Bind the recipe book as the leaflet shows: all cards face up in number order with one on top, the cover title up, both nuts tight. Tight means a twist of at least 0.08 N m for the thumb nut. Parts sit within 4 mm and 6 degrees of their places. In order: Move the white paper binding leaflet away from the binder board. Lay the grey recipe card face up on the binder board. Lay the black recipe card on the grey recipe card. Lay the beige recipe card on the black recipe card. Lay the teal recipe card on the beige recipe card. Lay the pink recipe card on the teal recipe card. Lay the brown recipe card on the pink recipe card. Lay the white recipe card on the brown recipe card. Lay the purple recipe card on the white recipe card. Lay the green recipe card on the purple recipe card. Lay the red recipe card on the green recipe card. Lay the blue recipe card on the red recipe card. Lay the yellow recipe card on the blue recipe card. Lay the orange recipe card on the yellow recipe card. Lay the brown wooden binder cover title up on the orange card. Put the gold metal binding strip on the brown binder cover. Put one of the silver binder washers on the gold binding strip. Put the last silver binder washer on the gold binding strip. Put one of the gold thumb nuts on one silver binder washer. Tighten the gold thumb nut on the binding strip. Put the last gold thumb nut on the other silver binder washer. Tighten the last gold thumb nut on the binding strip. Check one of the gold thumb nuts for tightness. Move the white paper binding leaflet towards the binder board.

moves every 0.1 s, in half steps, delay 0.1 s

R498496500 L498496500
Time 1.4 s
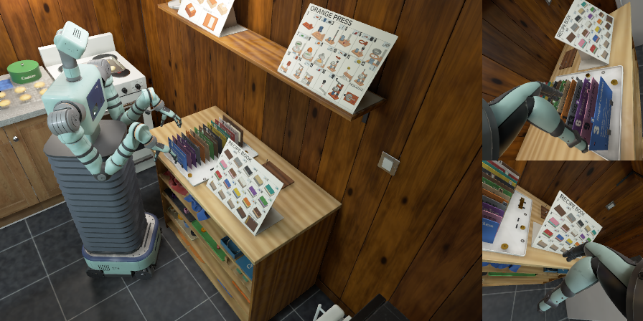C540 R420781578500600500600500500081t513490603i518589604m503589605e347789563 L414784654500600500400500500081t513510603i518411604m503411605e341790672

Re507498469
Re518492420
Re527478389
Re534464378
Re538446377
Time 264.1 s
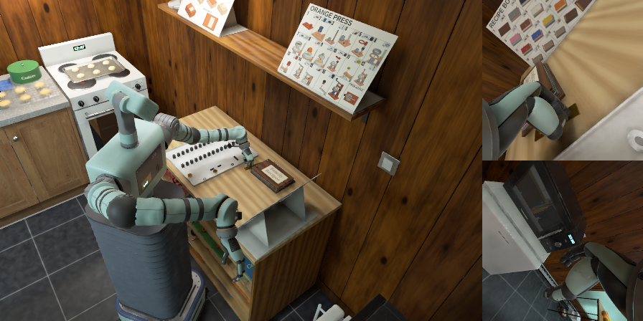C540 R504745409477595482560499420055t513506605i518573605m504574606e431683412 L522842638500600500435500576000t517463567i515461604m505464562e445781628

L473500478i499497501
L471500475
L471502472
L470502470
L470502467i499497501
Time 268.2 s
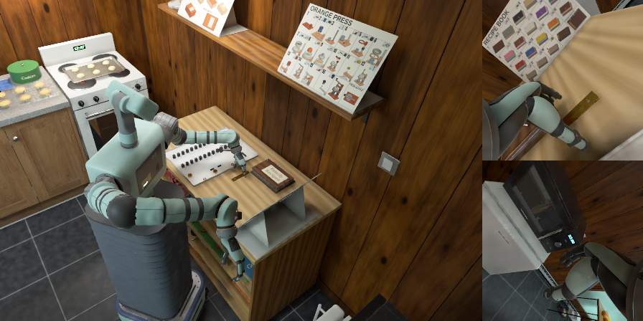C540 R503745409477595482560499420055t513506605i518573605m504574606e431683412 L511837622500600500436500577055t513508604i513416605m505464562e427784629

L504506495t499489487i500510487
Lt500490488i501510492
L497496500502502499500t501489493i501509496
L497498500t500498500i500501500
L499502498t500500499i500502500
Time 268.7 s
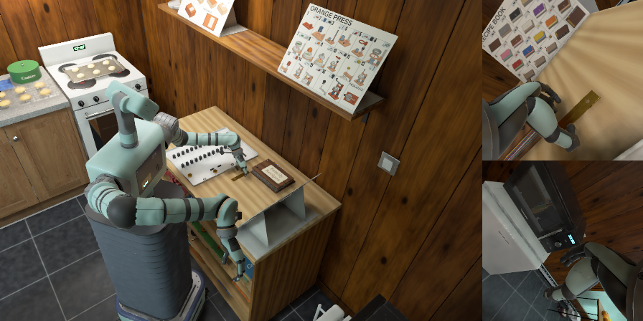C540 R504745409477595482560499420055t513506605i518573605m504574606e431683412 L512839621500600500437500577028t513489591i514435592m505464562e429785628

L499506498t500497499i500502500
L497514500t500497498i500503499
L497518500t500495499i501504499m500500498
L499514498i500501500m500499500
L499510498t500499500i500502500
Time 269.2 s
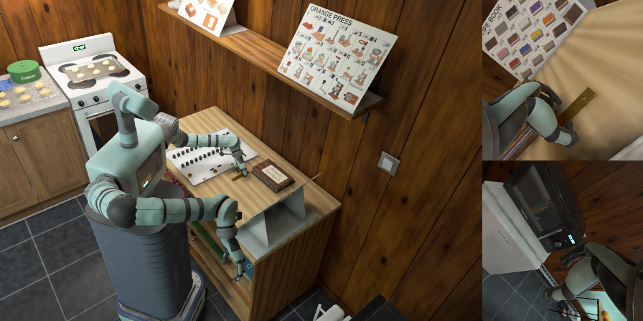C540 R504745409477595482560499420055t513506605i518573605m504574606e431683412 L512843621500600500437500578022t513485590i514438591m505464562e430786627

Lt500501500i500499500m500500501
Lt501500500i500499500
Lt500499500
Lt500499500
hold
L497498500
L497500500
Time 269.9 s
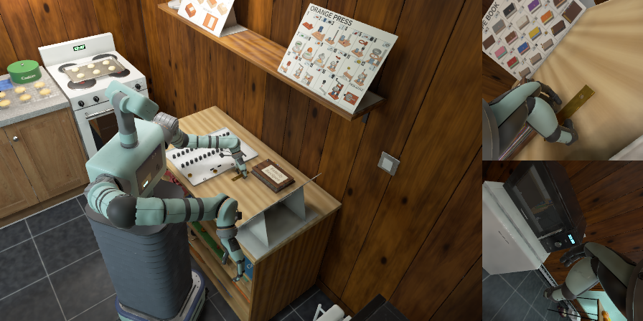C540 R504745409477595482560499420055t513506605i518573605m504574606e431683412 L512845621500600500437500578020t514483590i514438591m505463562e430787626

hold
Lt500497500i500503500
L497500500t500495500i500505500
hold
L497498500t501497500i501504501
Lt501498500i501504501
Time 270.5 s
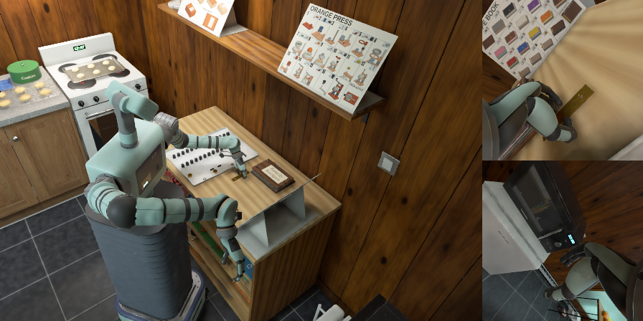C540 R503745409477596482560499420055t513506605i518573605m504574606e431683412 L512845621500600500437500578015t514480590i514442591m505463562e430787626

L497500500i500504501
Lt500498500i500505500
Lt499502500i500505500
Li501505500
Lt500499500i500501500
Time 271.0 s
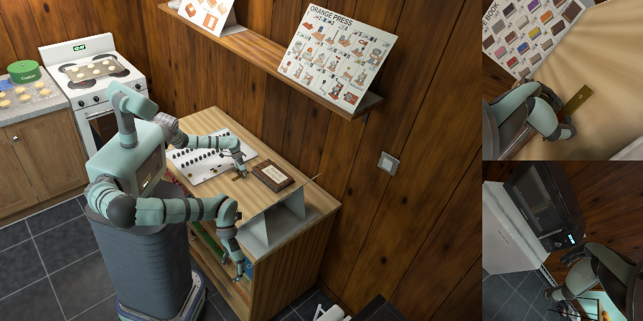C540 R503745408477596482560499420055t513506605i518573605m504574606e431683412 L512845621500600500437500578010t514478590i515447591m505464562e430787626

Lt501495499i500501499m500500498
Lm500500497
L500502500
Lm500500497
Li500503499
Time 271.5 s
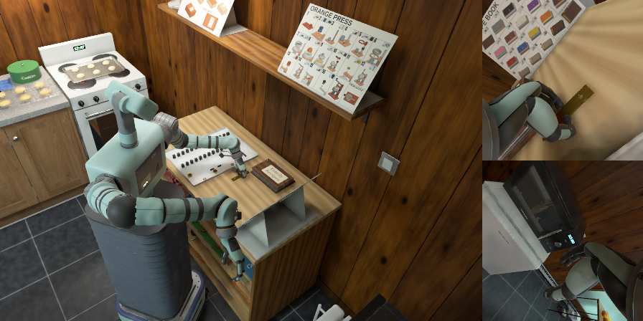C540 R503745409477596482560499420055t513506605i518573605m504574606e431683412 L512845621500600500437500578010t514477590i515446591m505464560e430787626

hold
hold
L497494500
L496488498
L496484498t500496499i501505499m500500499
L495478496500500500500t500496498i501506498m500500498
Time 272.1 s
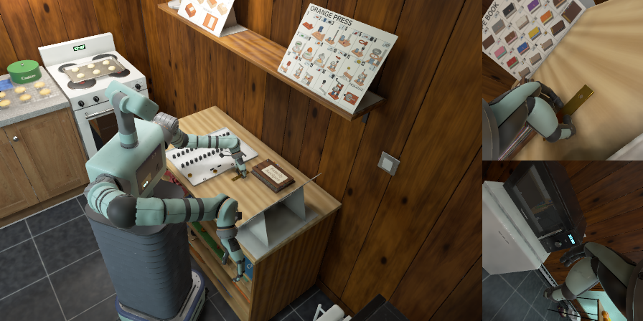C540 R504745409477595482560499420055t513506605i518573605m504574606e431683412 L512844621500600500437500578009t515477591i515446591m505464558e430787626

L496474495t500495498
L498474497t500493497i501507497m500500498
L497472500m500500498
L497470500
L499470498
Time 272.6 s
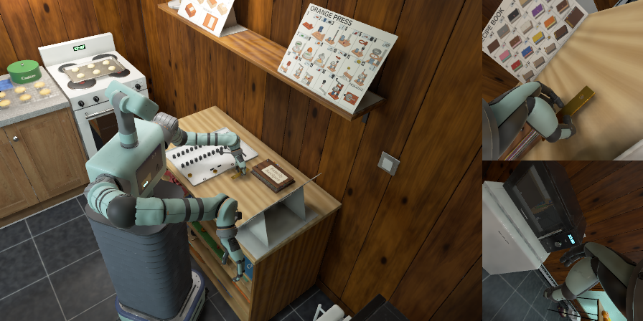C540 R503745409477595482560499420055t513506605i518573605m504574606e431683412 L511838620500600500437500578009t515477591i515447592m505463555e428785629

L499470498m500499498
L498470501
L498472501
L501474502
L503474500
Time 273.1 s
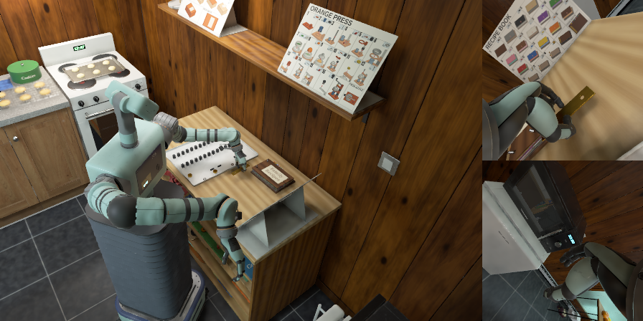C540 R504745409477595482560499420055t513506605i518573605m504574606e431683412 L512831620500600500437500578010t515477591i515447592m505462553e427781632

L500480500
L498486501
L498490501
hold
hold
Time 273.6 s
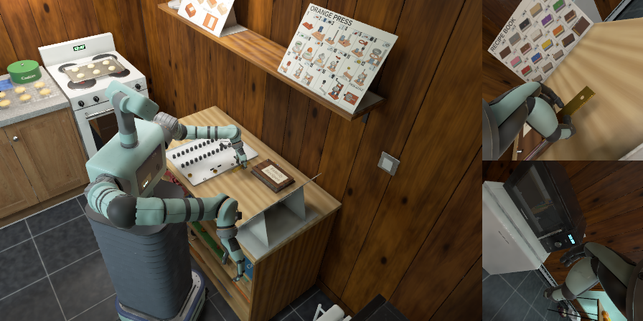C540 R504745409477595482560499420055t513506605i518573605m504574606e431683412 L512827621500600500437500578010t515477591i515447592m505462553e428780634

L498496497
hold
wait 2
L501496502
L507494502
L512494503
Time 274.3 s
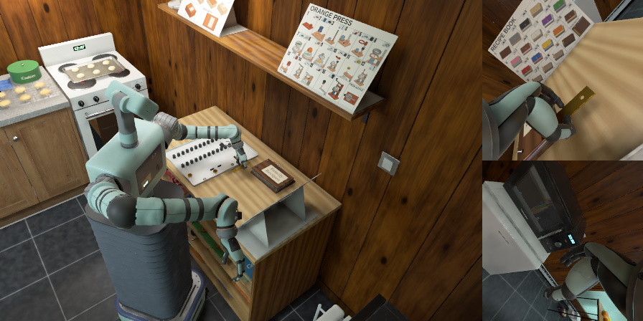C540 R503745409477595482560499420055t513506605i518573605m504574606e431683412 L513827621500600500437500578010t515477591i515447592m505462553e428779634

L518494507
L523492510
L528492511
L532494513500498500500
L538494514
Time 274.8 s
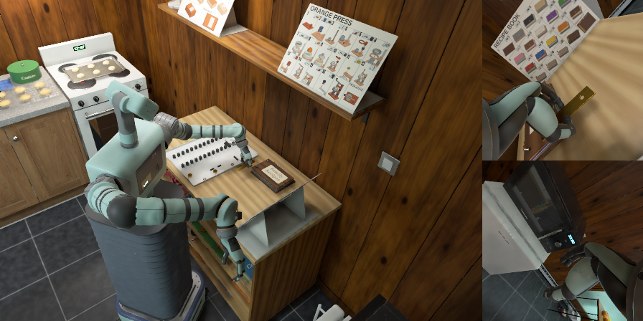C540 R504745409477595481560499420055t513506605i518573605m504574606e431683412 L520827624500600500437500578010t515477591i515447592m505462553e434779634

L539492515498500501500
L539492515
L538496514499500498500
L538496514497500500500
L539494515
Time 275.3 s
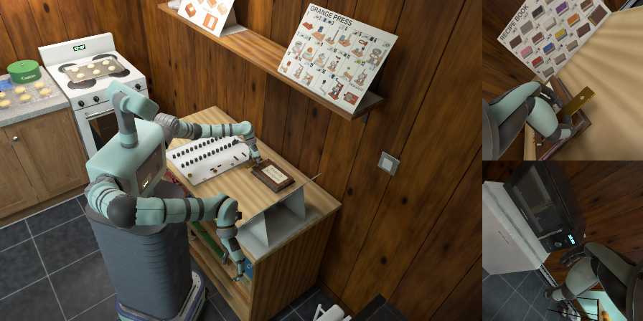C540 R504745409477595481560499420055t513506605i518573605m504574606e430683412 L531826628499600497437501577010t515477591i515447592m505462553e447777632

L539494515498498501500
L535496513
L531496511500500500500
L524494509500500500500
L519494508
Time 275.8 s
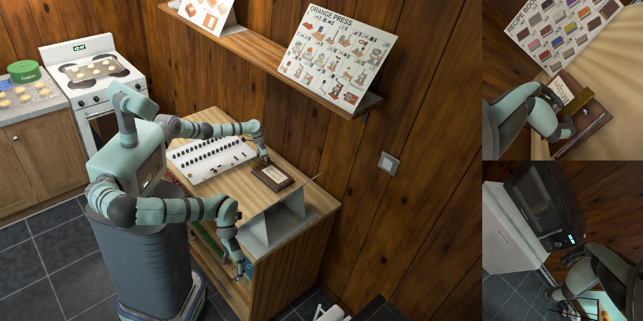C540 R504745409477595481560499420055t513506605i518573605m504574606e430683412 L541826632498600495436502577010t515477591i515447592m505462553e462772628

L514494505500500500500
L507494502
hold
L499496498
hold
hold
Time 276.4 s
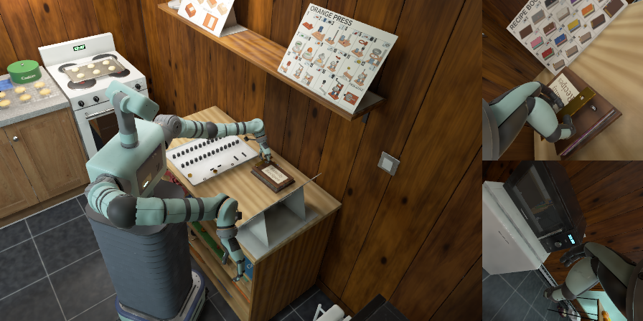C540 R504745409477595482560499420055t513506605i518573605m504574606e430683412 L544826633497600495436502577010t515477591i515447592m505462553e469769625

hold
L495498504500500503500
L492500509498502507500
L488504511499502508500
L489506508499502508500
L492506503499502506500
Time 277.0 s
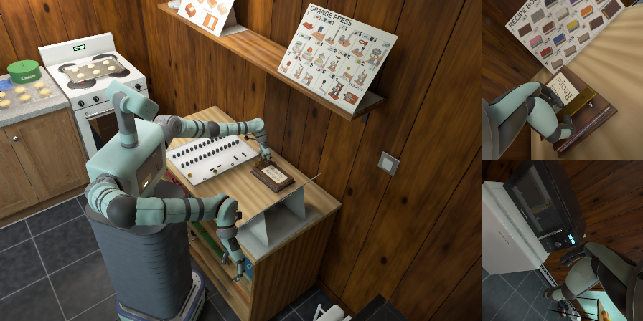C540 R504745409477595481560499420055t513506605i518573605m504574606e430683412 L543828635493600494437501578010t515477591i515447592m505462553e472767624

L494504499
L496500498
hold
hold
hold
hold
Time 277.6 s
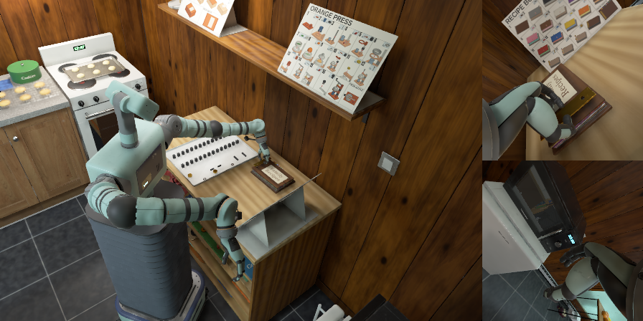C540 R504745409477595482560499420055t513506605i518573605m504574606e430683412 L542829636491599493438499578010t515477591i515447592m505462553e475765623

L499498498
L499500498500502503500
L496500498
L498500497
L496504498
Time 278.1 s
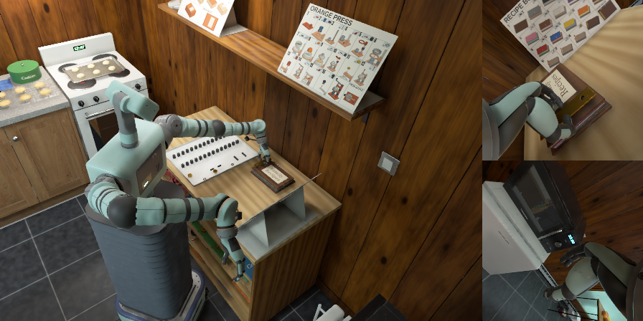C540 R504745409477595482560499420055t513506605i518573605m504574606e430683412 L543830636489599493438499579010t515477591i515447592m505462553e478763621

L496502498
L496500498500500500500t500496499i500503500
L496496498i500502500
Li500502500e496504501
Lt500498500i500503500
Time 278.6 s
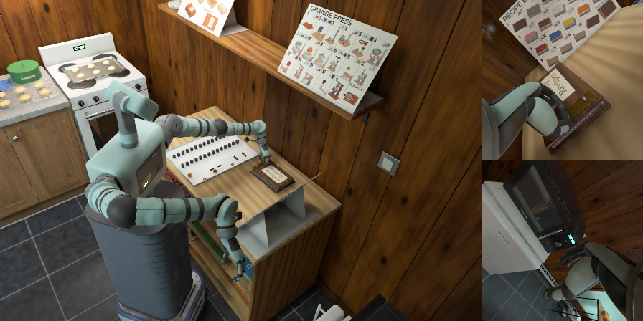C540 R504745409477595482560499420055t513506605i518573605m504574606e430683412 L543832636489599493438499579000t515469588i516455589m505462553e482760619

Lt500497500i500503500
Li501503500
L498494497t500503502i499495502m500501505
L498490497t500509502i498489502m500501510
L496482498t499513502i497484502
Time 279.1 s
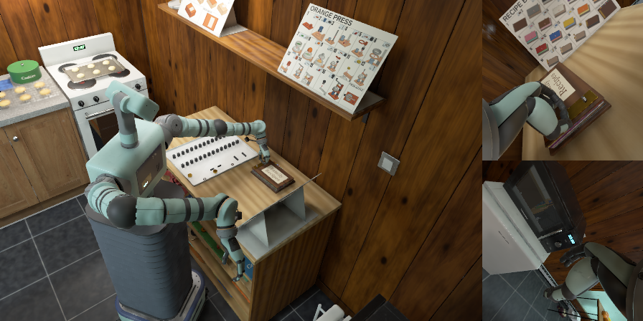C540 R504745409477595482560499420055t513506605i518573605m504574606e430683412 L543831636489599493438499579000t515468589i516455590m505463555e481761619

L490474507t499511501m500500505
L487468520500496500500i499493500m500500502
L480468530502488499500
L473470533503478498500
L466478528503462498500
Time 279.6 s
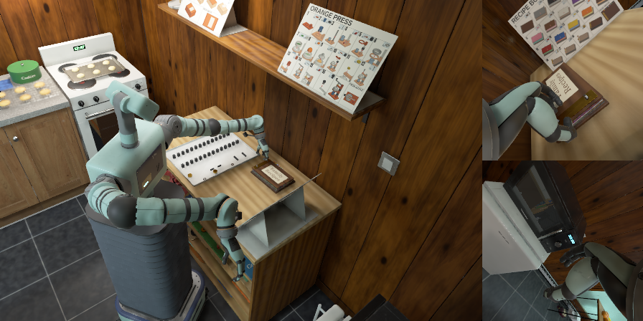C540 R504745409477595482560499420055t513506605i518573605m504574606e430683412 L540825641490599494433498575016t514480591i514441592m505464562e472765626

L462486519503448498500
L458492511505440496500
L460494507505436496500
L461494505505434496500
L461496505505434496500e418510512
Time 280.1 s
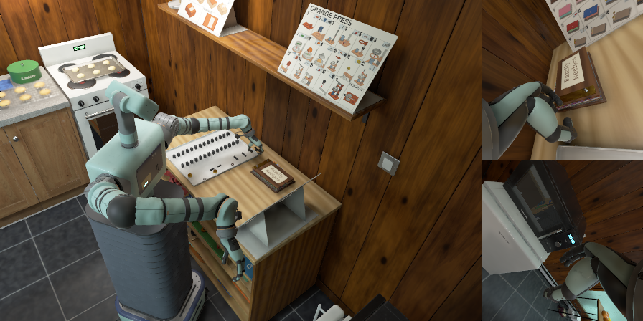C540 R503745409477595482560499420055t513506605i518573605m504574606e430683412 L530822645494600495405496531016t514480591i514440592m505464562e444771637

L461496505505434496500e430514501
L461494505506436498500e442516494
L460498503506438498500
L456502501505442496500
L450510498503456498500
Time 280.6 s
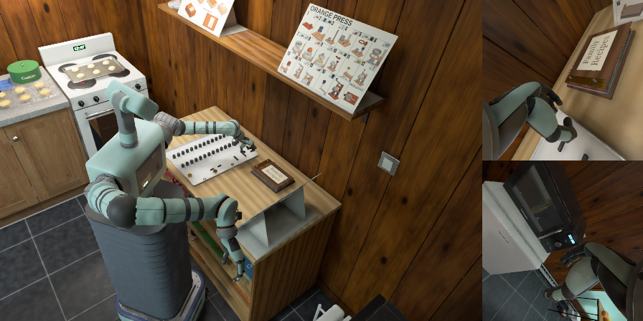C540 R504745409477595482560499420055t513506605i518573605m504574606e431683412 L520822647499600498405499470016t514480591i514440592m505464562e425775637

L441522495504468499500
L437532490503482500500
L435538487
L443538488500498500500
L457532490
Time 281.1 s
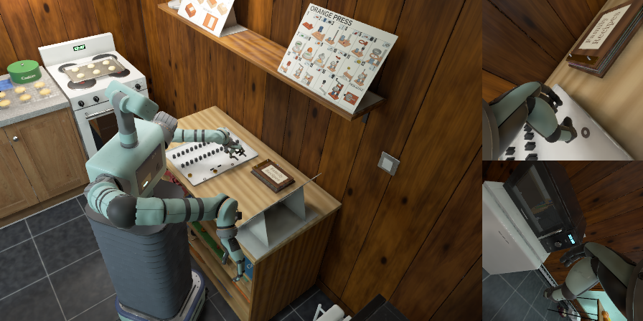C540 R504745409477595482560499420055t513506605i518573605m504574606e431683412 L505829645500600500413501451016t514480591i514440592m505464562e411782630

L472524493
L488514497
hold
hold
hold
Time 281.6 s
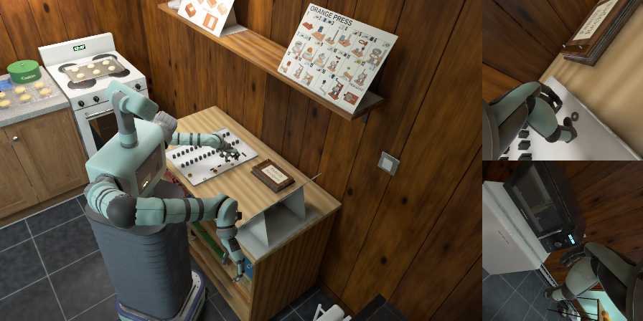C540 R504745409477595482560499420055t513506605i518573605m504574606e431683412 L499836644500600500413501451016t514480591i514440592m505464562e405783627

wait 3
L498506501500502500500
L500518503500504500500
L498526504500506500500
L498528504
L498520501500502500500
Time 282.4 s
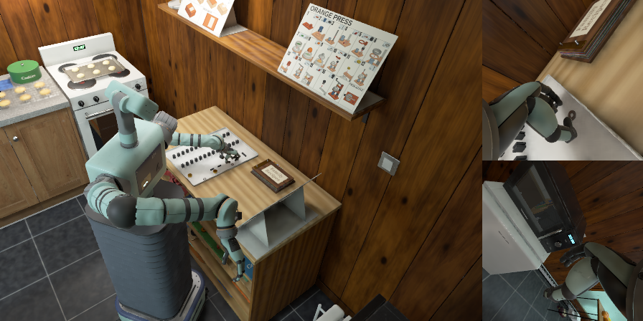C540 R504745409477595482560499420055t513506605i518573605m504574606e431683412 L499840644500600500412500453016t514480591i514440592m505464562e406783627

L499512498
L499504498
L497498500500500500500
hold
hold
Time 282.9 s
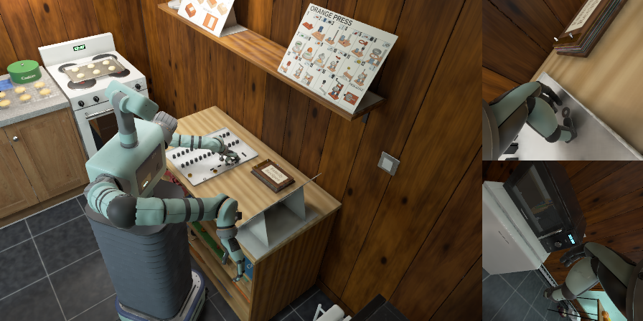C540 R504745409477595482560499420055t513506605i518573605m504574606e431683412 L499844645500600500411500454016t514480591i514440592m505464562e407784626

L500496500
hold
L497498500
L497500500
Lt500497500i500503500
Lt501495500i501505500
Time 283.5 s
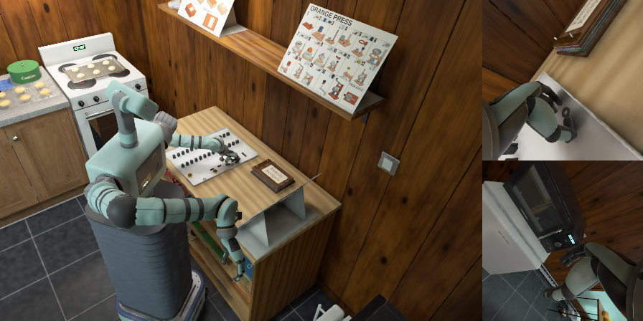C540 R504745409477595482560499420055t513506605i518573605m504574606e431683412 L500844645500600500411500454016t514480591i514441591m505464562e407784626

hold
Li501505500
Li500505501
L497498500t500499500
L497500500t500498500i500505500
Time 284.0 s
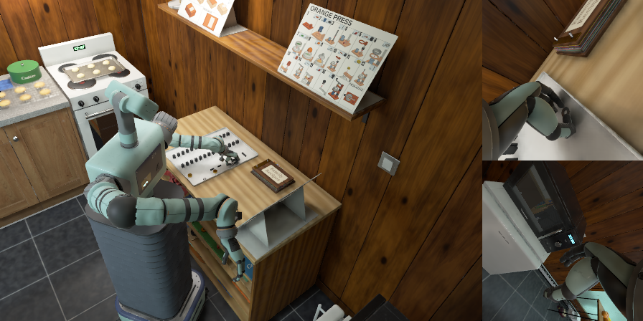C540 R504745409477595482560499420055t513506605i518573605m504574606e431683412 L500844645500600500411500454008t515476591i515447591m505464562e407784626

Lt500497500i501505500
Lt500501500i500501500
L497500500t500498499i500502499m500500499
Lt500497498i500503498m500500497
hold
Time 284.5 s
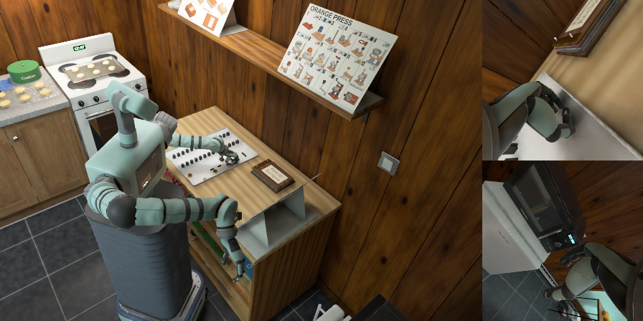C540 R503745408477596482560499420055t513506605i518573605m504574606e431683412 L500844645500600500411500454006t514475591i515450591m505464562e407784626

Lt501496499i501504499m500500497
L497498500m500500497
L497492500
L499484498
L500476500m500500497
L498472501
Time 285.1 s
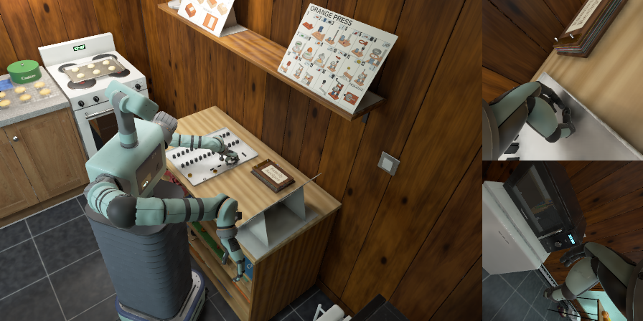C540 R504745409477595482560499420055t513506605i518573605m504574606e431683412 L499843645500600500411500454006t514475591i516450592m505464557e407784626

L501478502
L507484502
L514484505t501496498m500499499
L519480505
L525474506
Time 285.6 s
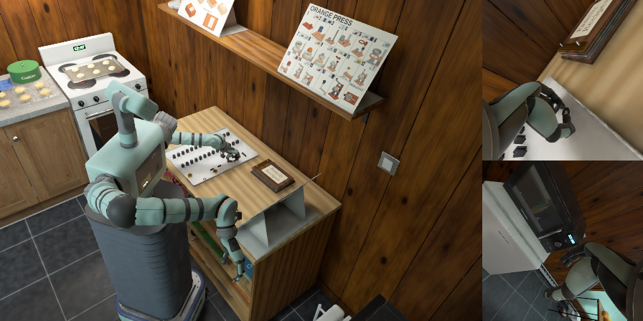C540 R503745409477595482560499420055t513506605i518573605m504574606e431683412 L501838645500600500411500454006t514475591i516450592m505464555e408783628

L532468509t500497499i500503499
L537464509500502500500t499500501i499501501m500501508
L488504497500500500500t499497501i500503501
Lt499497501i500503501
Lt500496501
